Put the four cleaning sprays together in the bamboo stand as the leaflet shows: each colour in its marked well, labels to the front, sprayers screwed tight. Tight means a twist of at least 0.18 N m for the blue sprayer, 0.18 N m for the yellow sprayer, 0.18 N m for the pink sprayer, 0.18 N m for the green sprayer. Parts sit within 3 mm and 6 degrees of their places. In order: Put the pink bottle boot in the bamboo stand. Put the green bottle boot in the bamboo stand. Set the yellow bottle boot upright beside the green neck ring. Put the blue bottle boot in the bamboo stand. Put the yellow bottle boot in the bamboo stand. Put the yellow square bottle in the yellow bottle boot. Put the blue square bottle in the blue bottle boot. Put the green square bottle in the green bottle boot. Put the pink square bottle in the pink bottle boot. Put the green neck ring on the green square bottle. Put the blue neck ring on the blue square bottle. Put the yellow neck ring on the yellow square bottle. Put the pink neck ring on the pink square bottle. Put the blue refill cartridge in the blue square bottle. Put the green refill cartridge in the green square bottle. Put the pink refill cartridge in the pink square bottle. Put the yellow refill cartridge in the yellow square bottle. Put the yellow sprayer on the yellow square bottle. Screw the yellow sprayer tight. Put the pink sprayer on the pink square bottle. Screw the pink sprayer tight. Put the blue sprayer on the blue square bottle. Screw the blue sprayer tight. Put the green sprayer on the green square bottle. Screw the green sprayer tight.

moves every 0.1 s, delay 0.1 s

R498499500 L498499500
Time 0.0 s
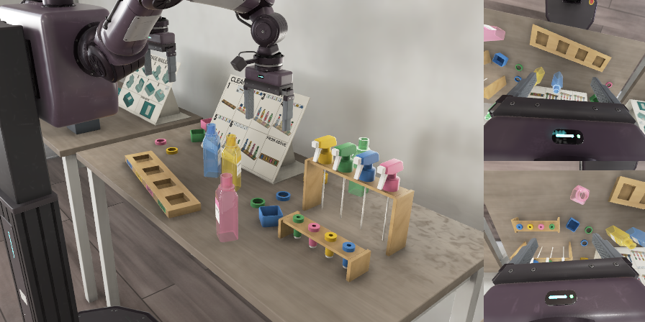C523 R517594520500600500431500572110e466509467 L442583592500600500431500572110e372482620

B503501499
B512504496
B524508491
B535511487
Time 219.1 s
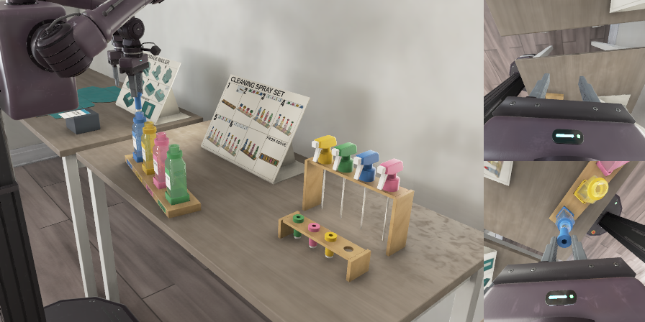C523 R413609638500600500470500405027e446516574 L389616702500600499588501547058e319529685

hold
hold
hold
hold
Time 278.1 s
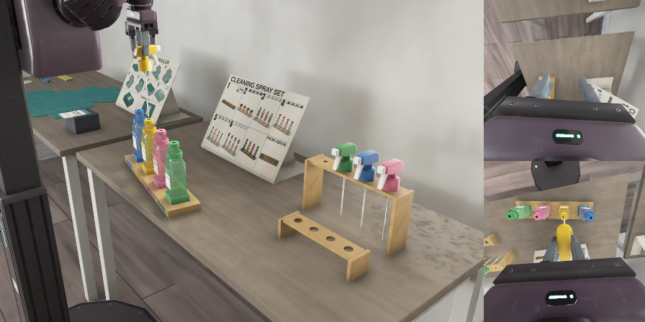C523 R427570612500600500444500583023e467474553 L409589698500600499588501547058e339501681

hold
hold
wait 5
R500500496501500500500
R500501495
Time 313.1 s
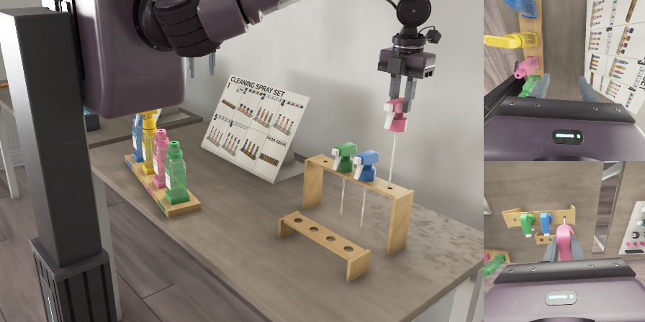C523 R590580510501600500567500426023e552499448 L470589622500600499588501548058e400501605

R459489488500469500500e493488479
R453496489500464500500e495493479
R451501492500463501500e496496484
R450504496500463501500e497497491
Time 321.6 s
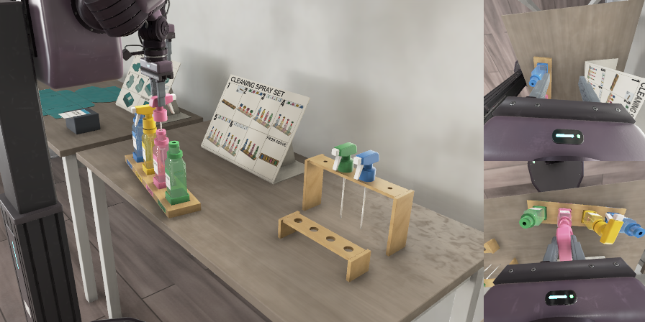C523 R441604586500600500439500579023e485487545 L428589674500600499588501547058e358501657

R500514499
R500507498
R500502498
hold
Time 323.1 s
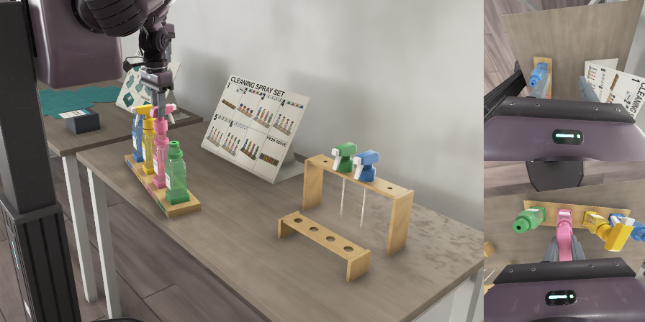C523 R440610586500600501439499579023e485492549 L428589674500600499588501547058e358501657

R500506498
R500506499
R500506499
R500506498500499500500
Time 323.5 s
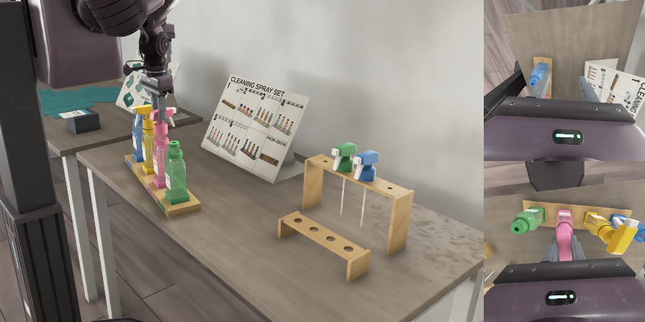C523 R440613586500600501439499579023e485495550 L428589674500600499588501547058e358501657

R499504498
R499502498
hold
hold
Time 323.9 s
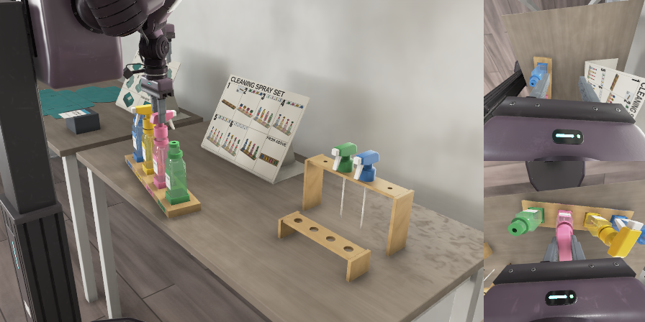C523 R440614586500600500438500578023e485495551 L427589674500600499588501547058e358501657

R500501499500523501500
R500501499500546501500
R500501498501554500500
R500501498501554500500
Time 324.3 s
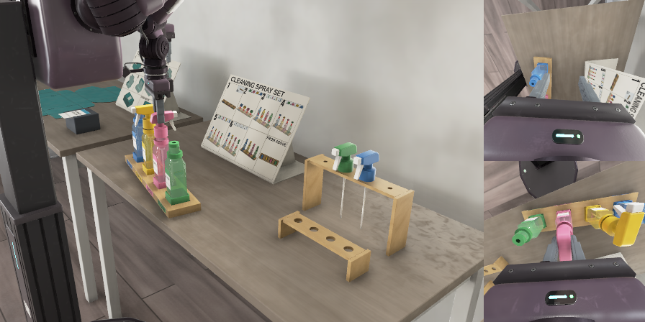C523 R440614586500600500478500598023e488500550 L427589674500600499588500547058e358501657

R501501498500554500500
R500501499500555500500
R500501498500555500500e506515499
R500501498500554500500
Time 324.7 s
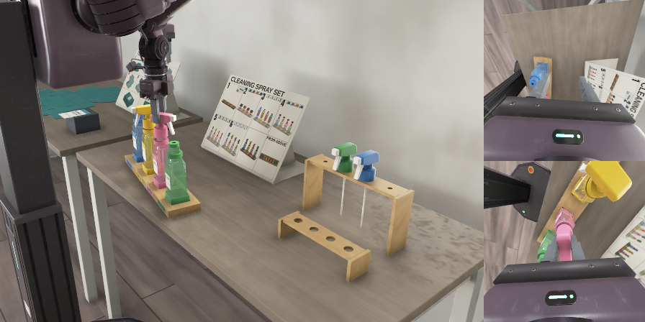C523 R440614586500600500548499588023e491506549 L427589674500600499588501548058e358501657

R500501498500554500500
R500501497500554500500
R500501497500554500500
R500501497500554500500
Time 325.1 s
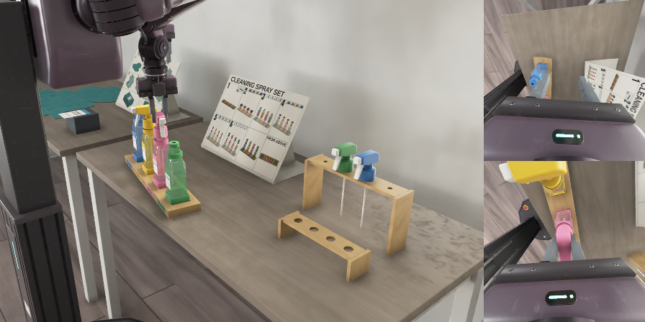C523 R440614586501600501599499514023e495514548 L427589674500600499588501547058e358501657

R500501498500555500500e501510500
R500501498499555500500e498500502
R500501497499554500500
R499501497500554500500e499499501
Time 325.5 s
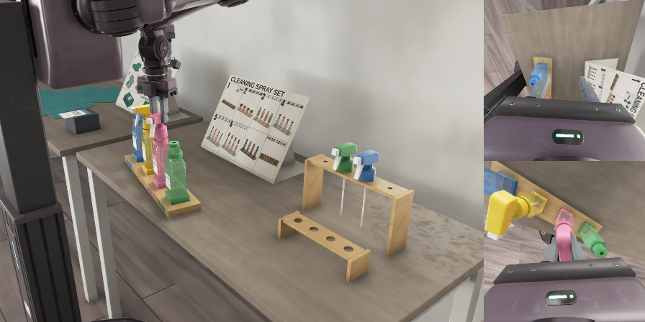C523 R440615586501600500583499444023e495516548 L428589674500600499588501547058e358501657

R500501497500554500500
R500501498499554501500e500505500
R499501498499554501500e500499500
R499501497499554500500
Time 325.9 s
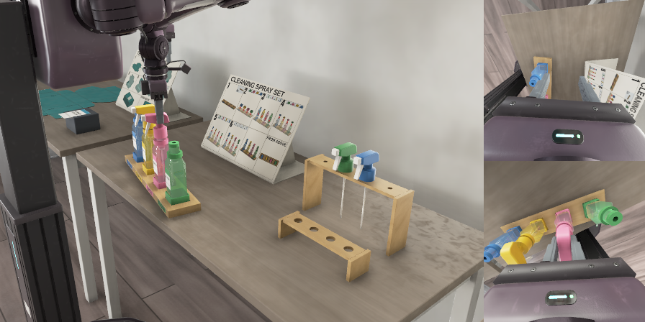C523 R441615586500600500515500401023e496517548 L427589674500600499588500547058e358501657

R499501497500554500500e500500500
R499501498500554501500e501499499
R499501498499554501500e503505498
R499501498500554501500e499502500
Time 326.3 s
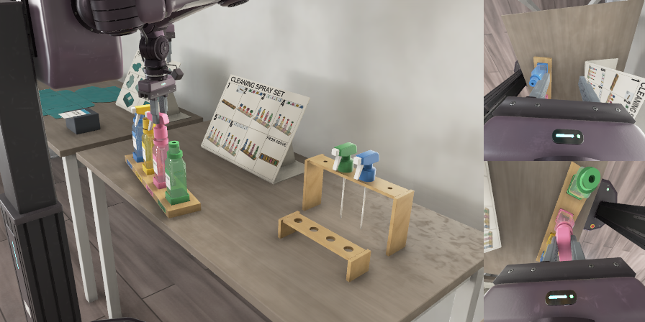C523 R441615586500600500437500422023e496517547 L428589674500600499588500547058e358501657

R499501498500554501500
R499501498500554501500e505512496
R499501499500553501500
R499501499500550501500e502509498
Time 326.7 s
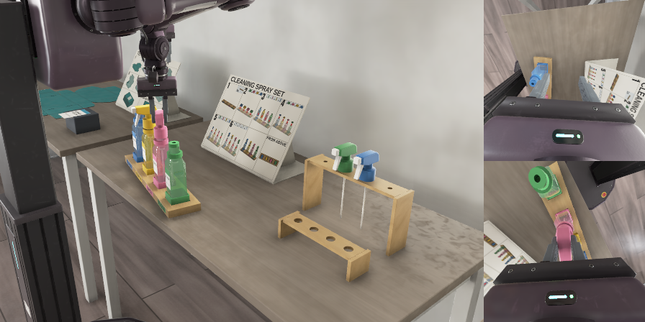C523 R440615586500600500400500494023e496519547 L427589674500600499588501547058e358501657

R499501498500531501500
hold
hold
hold
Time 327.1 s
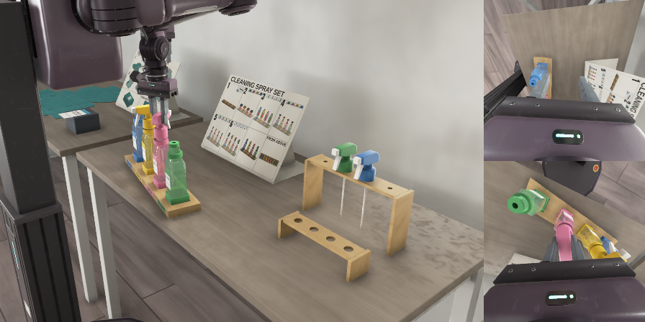C523 R440615586500600500409500541023e497521546 L427589674500600499588501547058e358501657

R499501499500500501525
hold
hold
hold
R500499498
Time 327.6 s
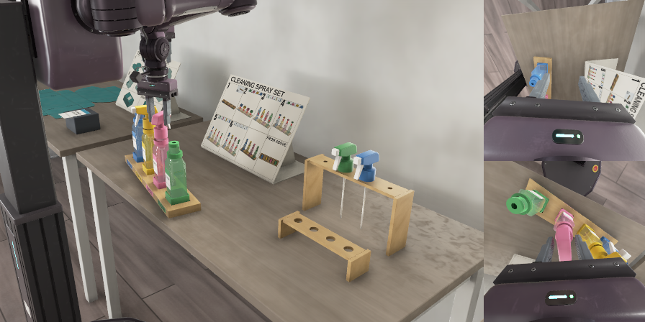C523 R440615586499600500409499541048e497522546 L428589674500600499588501547058e358501657

hold
R500491498500496500500e498489501
R500477499500490499500e495472502
R499475499500477499500e496468500
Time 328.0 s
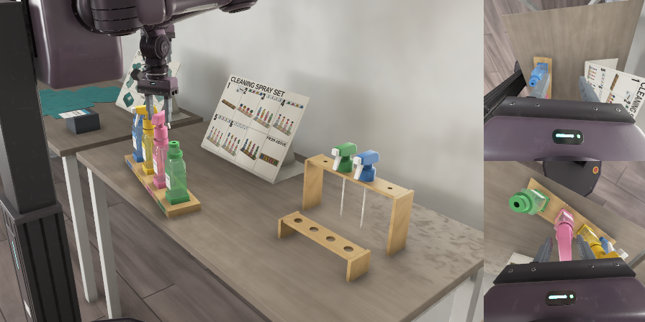C523 R440612586499600500407499536048e497520546 L428589674500600499588500547058e358501657

R499487499500460500500e495476500
R500497499500450500500e495483501
R501500498500448500500
R500500498500447500500e494487502
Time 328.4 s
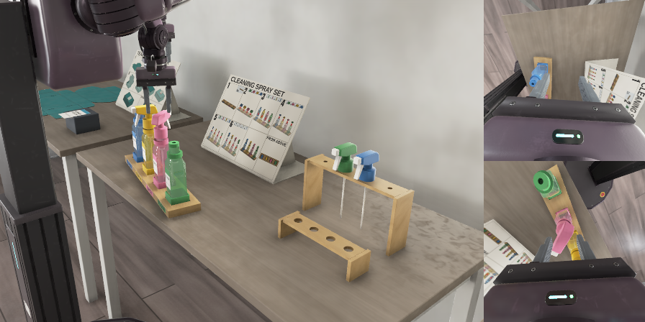C523 R440607586500600500406500465048e494507547 L427589674500600499588501548058e358501657

R500500498500447500500
R500499499500447500500
R499499498500447500500e492485502
R499499498500447500500
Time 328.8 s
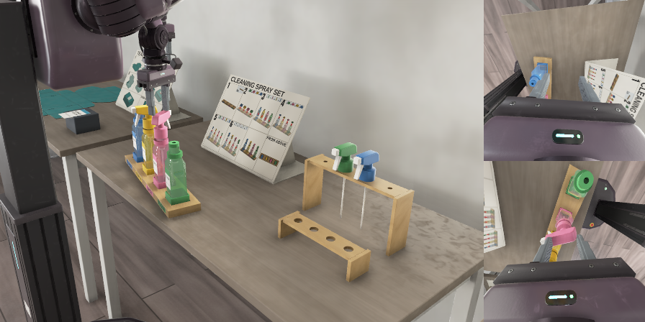C523 R440607586500600499453499412048e492503547 L428589674500600499588501547058e358501657

R500500498500447500500
R500500499500447500500
R500499499500447500500
R500499499500447500500
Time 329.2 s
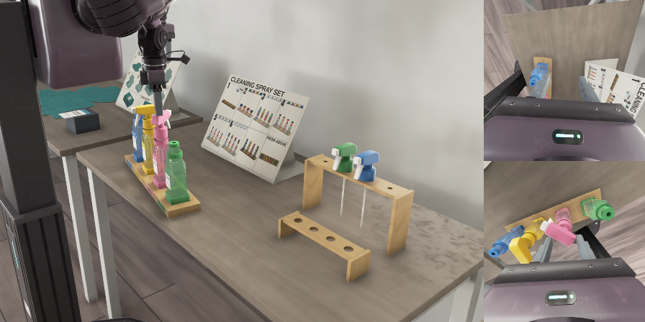C523 R440608586501600499532499405048e488496548 L427589674500600499588501547058e358501657

R500499498501447500500
R500499498501447501500
R500500498500447500500e488485501
R500500498500447500500
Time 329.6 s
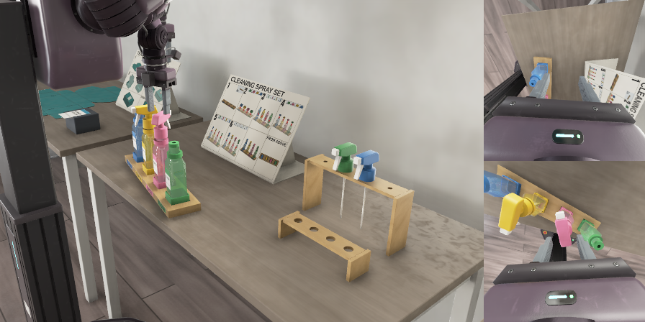C523 R440607586500600500591500459048e485491548 L427589674500600499588501547058e358501657

R500499499500447500500
R500499499500447500500e486486502
R500499498500447500500
R499499498500447500500
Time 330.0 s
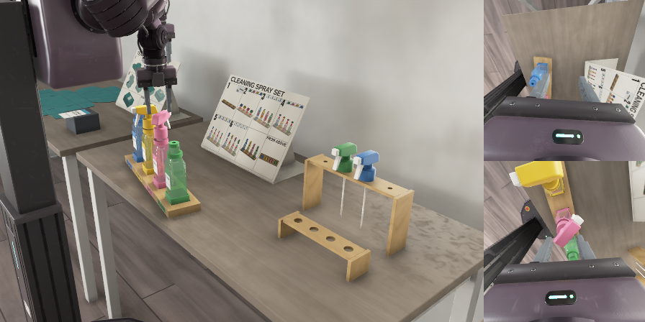C523 R440607586501600500587499549048e476483549 L428589674500600499588500547058e358501657

R500500499500447500500
R500500499500447501500e498499500
R500499499500447501500e503502499
R500499499500447500500e503503500
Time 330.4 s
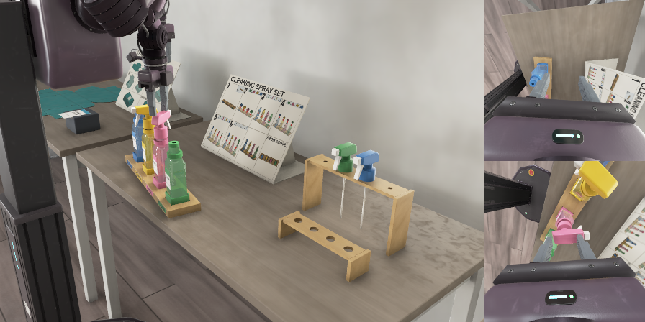C523 R440608586500600500524500597048e474481549 L427589674500600499588501548058e358501657

R500499498501447500500
R499500498500447500500e500500501
R499500498500446500500
R499504499500454500500
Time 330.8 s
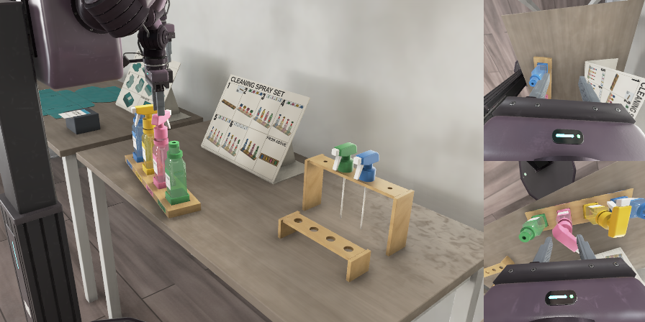C523 R440608586499600500445500583048e473480549 L428589674500600499588500547058e358501657

R500513499500469500500
R500518498500480500500e498512511
R500516498500486500500e506516509
R501510498500491500500e508513505
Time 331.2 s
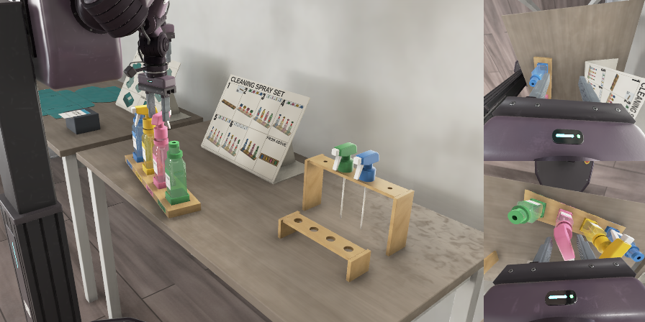C523 R440613586500600500419500559048e471482552 L427589674500600499588501548058e358501657

R500503499501496500500
hold
R499499498
hold
